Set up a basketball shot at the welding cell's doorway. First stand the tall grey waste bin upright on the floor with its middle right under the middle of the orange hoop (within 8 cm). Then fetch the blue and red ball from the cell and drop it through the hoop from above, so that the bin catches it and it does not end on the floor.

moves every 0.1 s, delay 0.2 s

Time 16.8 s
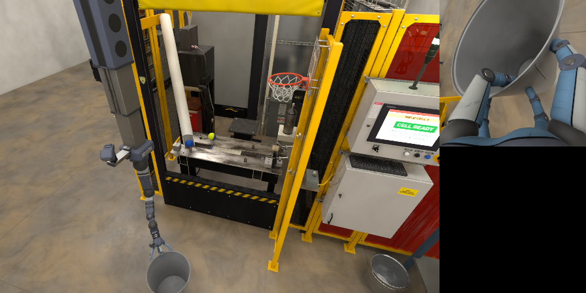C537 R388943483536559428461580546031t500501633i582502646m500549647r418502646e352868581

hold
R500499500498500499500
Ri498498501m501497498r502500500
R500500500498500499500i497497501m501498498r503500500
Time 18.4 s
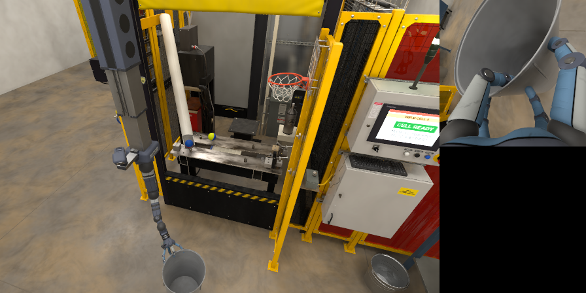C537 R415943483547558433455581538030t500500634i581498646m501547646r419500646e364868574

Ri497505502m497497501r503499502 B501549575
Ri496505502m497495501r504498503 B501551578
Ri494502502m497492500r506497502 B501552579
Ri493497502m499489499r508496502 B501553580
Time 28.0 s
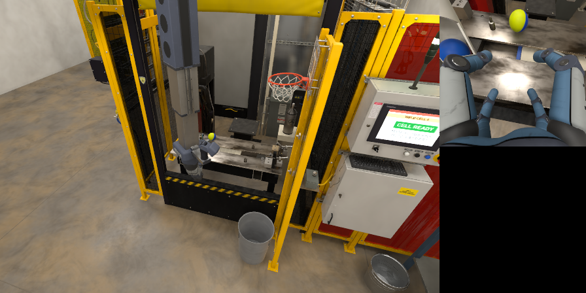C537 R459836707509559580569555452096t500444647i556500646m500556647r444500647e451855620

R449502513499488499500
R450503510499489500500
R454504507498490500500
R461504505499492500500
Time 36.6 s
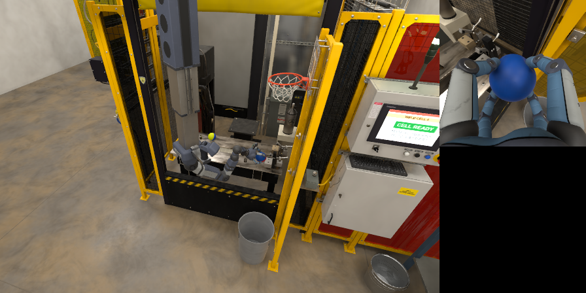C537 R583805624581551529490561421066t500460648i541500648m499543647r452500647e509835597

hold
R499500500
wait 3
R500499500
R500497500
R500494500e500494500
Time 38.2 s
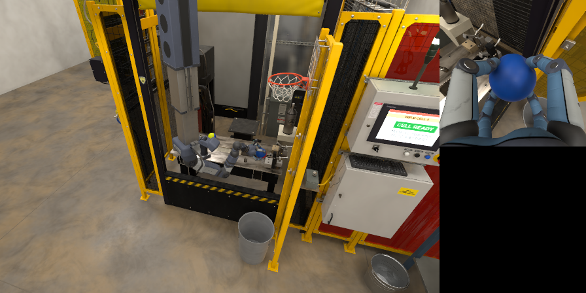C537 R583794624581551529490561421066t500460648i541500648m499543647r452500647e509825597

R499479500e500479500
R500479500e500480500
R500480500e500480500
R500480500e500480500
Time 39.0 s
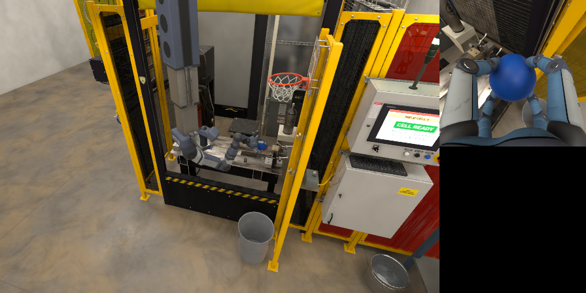C537 R583775624581551529490561421066t500460648i541500648m499543647r452500647e509806598

R500481500e499481500
R500479500e500479500
R500480500e500480500
R500480500e500481500
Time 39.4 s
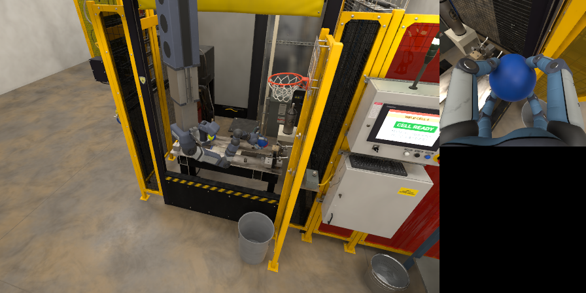C537 R583766624581551529490561421066t500460648i541500648m499543647r452500647e509797598

R500481500e500481500
R500480500e500481500
R500481500e500481500
R500481500e500481500
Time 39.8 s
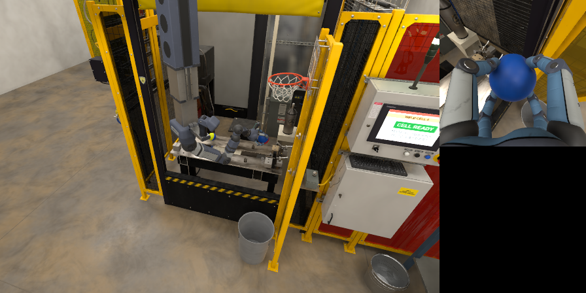C537 R583758624581551529490561421066t500460648i541500648m499543647r452500647e509788598

R500481500e500481500
R500480500e500480500
R500480500e499480500
R500479500e499479500
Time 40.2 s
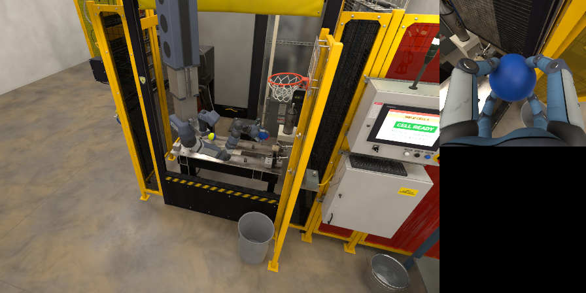C537 R583749624581551529490561421066t500460648i541500648m499543647r452500647e509780598

R500478500e500479500
R500480500e500480500
R500480500e500480500
R500479500e500479500
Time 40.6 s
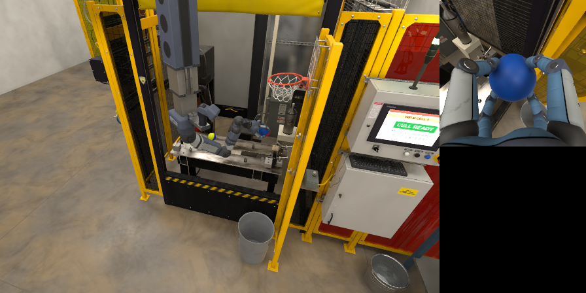C537 R583740624581551529490561421066t500460648i541500648m499543647r452500647e509771598

R500479500e500479500
R500480500e500480500
R500480500e500481500
R500481500e500481500
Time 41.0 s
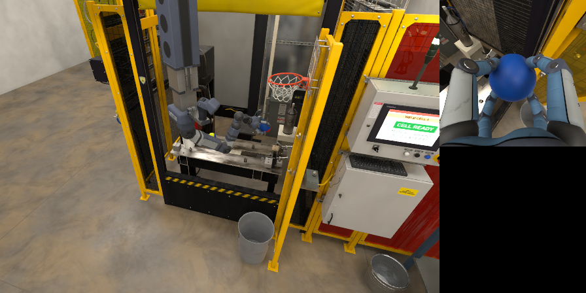C537 R583731624581551529490561421066t500460648i541500648m499543647r452500647e509762598

R500482500e499482500
R500480500e500480500
R500479500e500480500
R500480500e500480500
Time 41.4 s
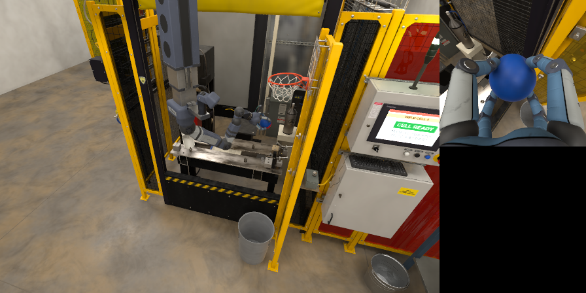C537 R583722624581551529490561421066t500460648i541500648m499543647r452500647e509753598

R500481500e499481500
R500481500e499481500
R500482500e499482499
R500484500e498484499
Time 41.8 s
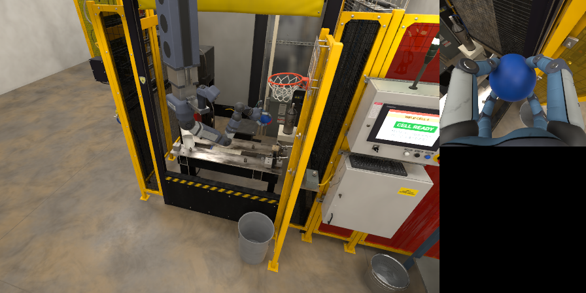C537 R583713624581551529490561421066t500460648i541500648m499543647r452500647e509744598

R500488500e497487499
R500491500e498491499
R500494500
hold
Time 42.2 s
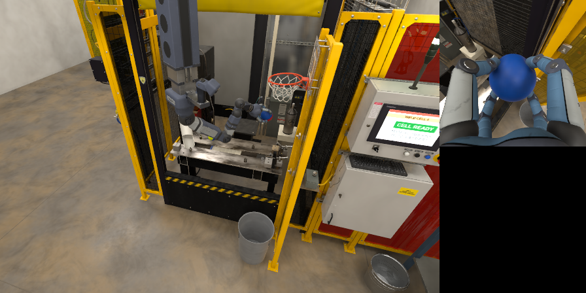C537 R583707624581551529490561421066t500460648i541500648m499543647r452500647e508737597

hold
hold
R501486500501500498500
R502471500501500496500
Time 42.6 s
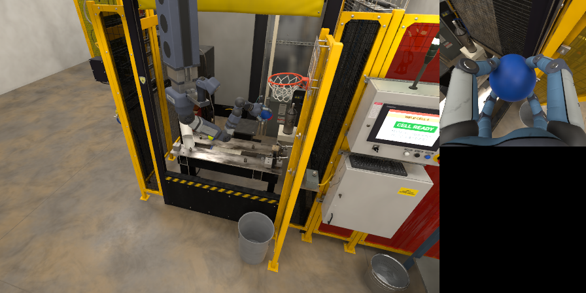C537 R583705624581551529490561421066t500460648i541500648m499543647r452500647e508736597

R503460501502500495500
R503454501502500495500
R503450501502500494500
R503448501502500494500
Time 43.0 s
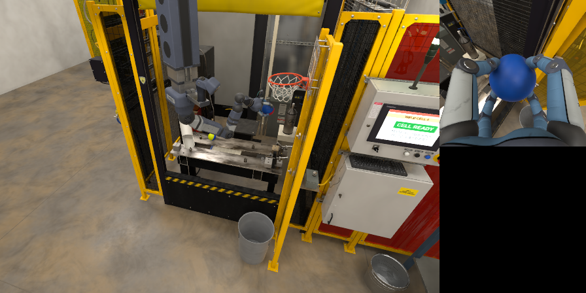C537 R584692624584545530494563423066t500460648i541500648m499543647r452500647e513730599

R502448501502500495500
R502447501502500495500
R501447501501500496500
R501447500501500496500
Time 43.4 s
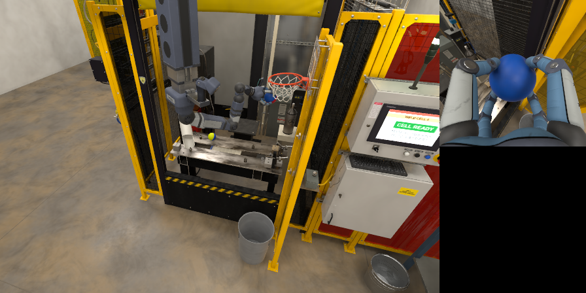C537 R585669624587537531499565424066t500460648i541500648m499543647r452500647e520714601

R500447500501500497500
R499447500501500498500
R499447500501500498500
R499447499
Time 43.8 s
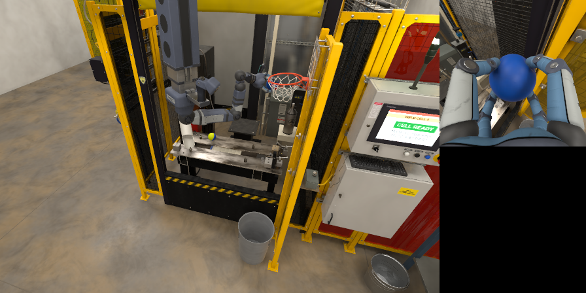C537 R585645624589533532502566425066t500460648i541500648m499543647r452500647e525694603

R498447499
R497447499500500500500
R497448497
R498448494500501500500
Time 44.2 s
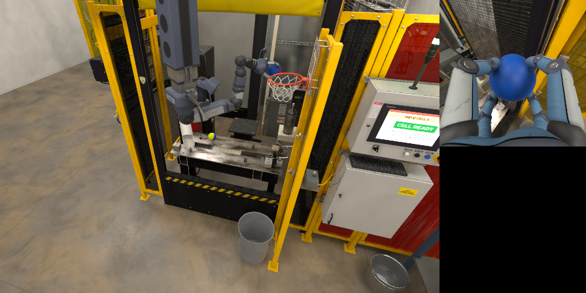C537 R585622624589532532503567426066t500460648i541500648m499543647r452500647e525672603

R501450486500503501500
R503454477500505501500
R505464467499507501500
R506474458499508501500
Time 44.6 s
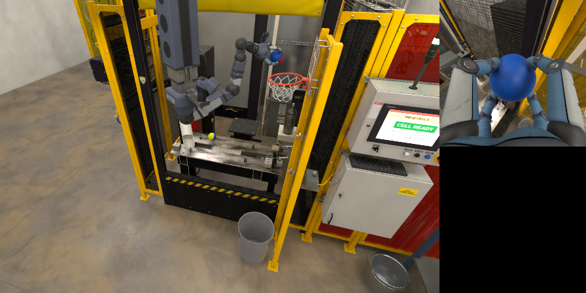C537 R585600620590534529499566425066t500460648i541500648m499543647r452500647e519648599

R506485452500509502500
R506494449500511502500
R504501448499511502500
R502504448499511502500
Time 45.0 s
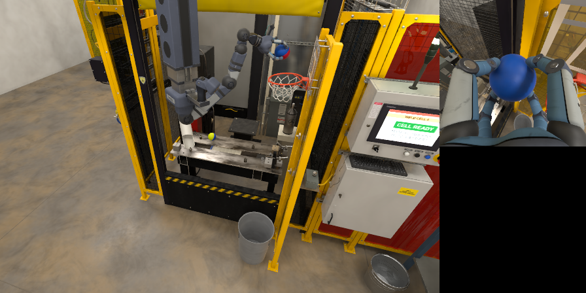C537 R587590601591537517488566426066t500460648i541500648m499543647r452500647e512632588

R500504448500511502500
R498504448500511502500
R496505451500510502500
R495505455500509502500
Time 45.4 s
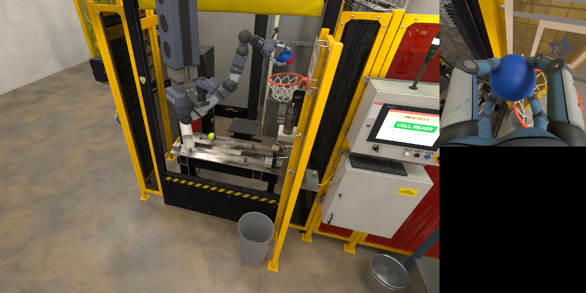C537 R588592577592540502474565428066t500460648i541500648m499543647r452500647e513631577

R495503463500508502500
R496502472500507501500
R497501485
R499501495
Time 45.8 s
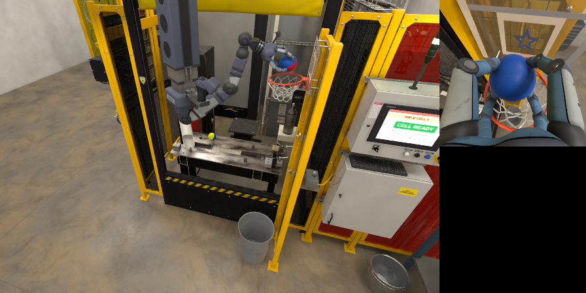C537 R586593560590542492464564432066t500460648i541500648m499543647r452500647e513632568

hold
hold
R500500501500500501500t500504499i496500499m501495499r503500499
Rt500494501i505500501m501504501r495500501
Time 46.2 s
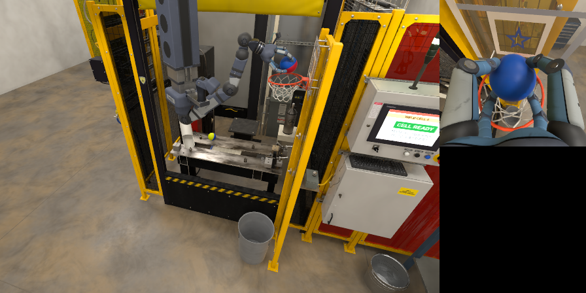C537 R585594556590542489462564433066t500460648i541500648m499543647r452500647e513632566

Rt500477501i523500501m501522501r481500501
Rt500464499i534500499m501532499r472500499
Ri532500498m501531498r475500499
Rt500481498i520500497m500519498
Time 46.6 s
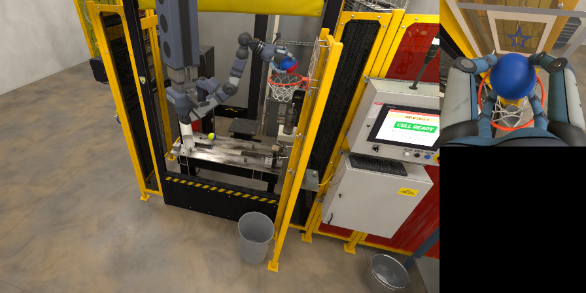C537 R585594556590543489461564433080t500453649i547500649m499549648r447500648e513632566

Rt500492499i508500498m500508499
hold
hold
Rt500501500
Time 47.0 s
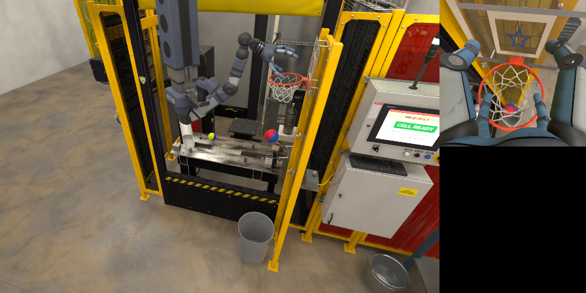C537 R585594556590543489461564433140t500422647i578500647m500578647r422500647e513632566

hold
hold
hold
hold
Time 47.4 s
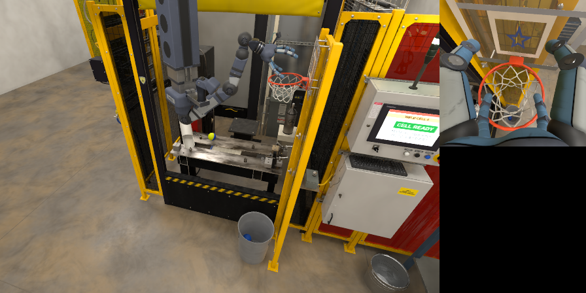C537 R585594556590543489461564433141t500422647i578500646m500578647r422500647e513632566

hold
hold
R501500502
R502498511500498499500
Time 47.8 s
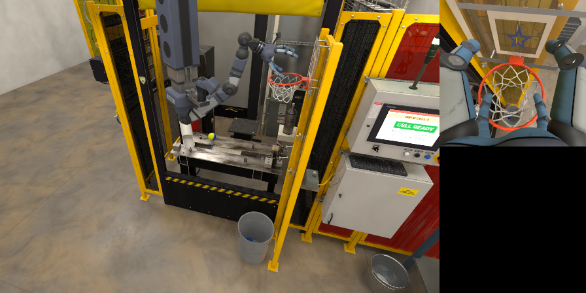C537 R585594556590543489461564433141t500422647i578500646m500578647r422500647e513632566

R504497522500495499500
R505496533500493498500
R505495540500492498500
R504496544500491499500
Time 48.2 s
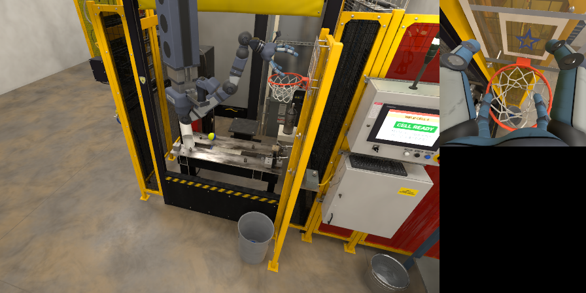C537 R587593563590542493465564432141t500422647i578500646m500578647r422500647e513632568

R502498545500490499500
R501500546500490499500
R500503547500490500500
R499505547500491502500
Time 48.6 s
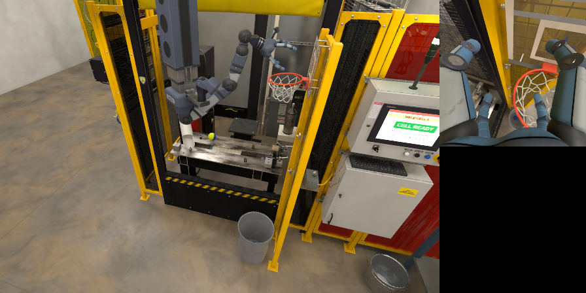C537 R588592583591540505476564427141t500422647i578500646m500578647r422500647e513631577

R498507546500491503500
R496509546499490503500
R495511545499490503500
R494511542499491504500
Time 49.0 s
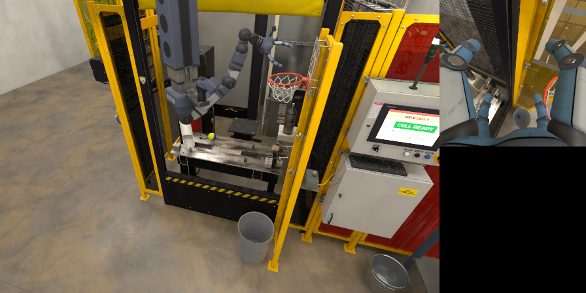C537 R587594604589543518485563424141t500422647i578500646m500578647r422500647e512631587

R493510537499492504500
R493508530500494503500
R495506523500495502500
R497503513
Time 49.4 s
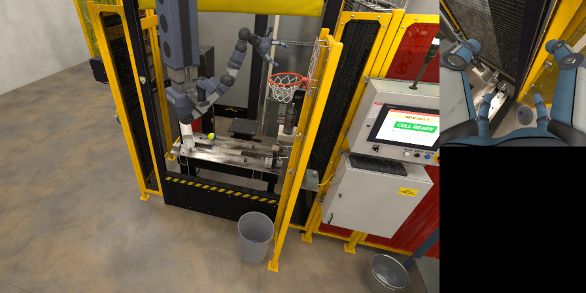C537 R584599622583548528491561422141t500422647i578500646m500578647r422500647e510631596

R499501504
hold
hold
hold
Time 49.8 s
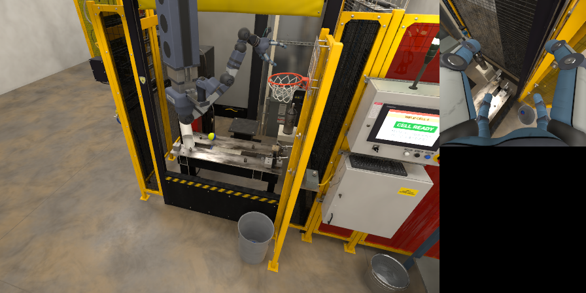C537 R583600626582549531493561421141t500422647i578500646m500578647r422500647e509632599

hold
hold
hold
hold
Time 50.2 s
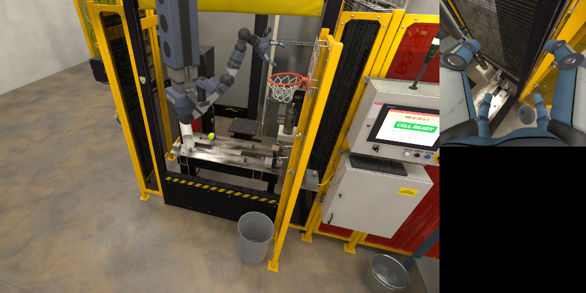C537 R583600626582549531493561421141t500422647i578500646m500578647r422500647e509632599

hold
hold
hold
hold
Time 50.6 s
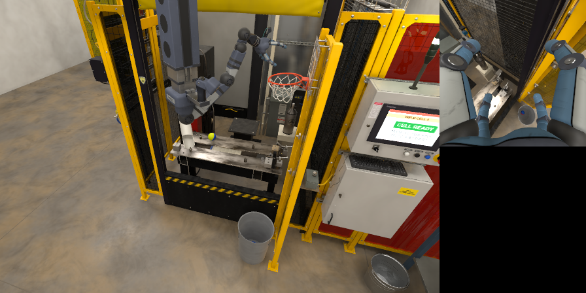C537 R583600626582549531493561421141t500422647i578500646m500578647r422500647e509632599

done
